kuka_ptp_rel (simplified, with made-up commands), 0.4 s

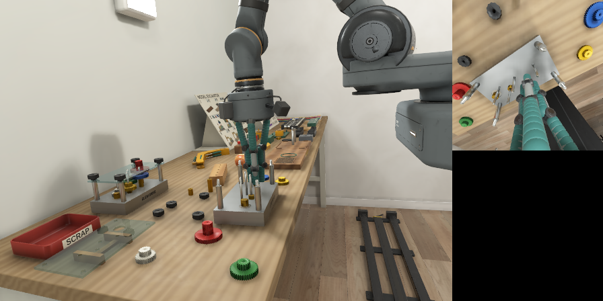R joints -21 36 23 139 -5 21 -32, 447 -7 863, 0 0 -100, 21 -98 0, 11. Torso joints 742. Base. Camera 268 638 1062, 35 -92 -19, -94 -34 -8

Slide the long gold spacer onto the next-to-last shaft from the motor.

PTP_REL {A1 -0.29, A2 0.38, A3 2.89, A4 0.18, A5 0.89, A6 -3.53, A7 0.82}
GRIP(0.4)
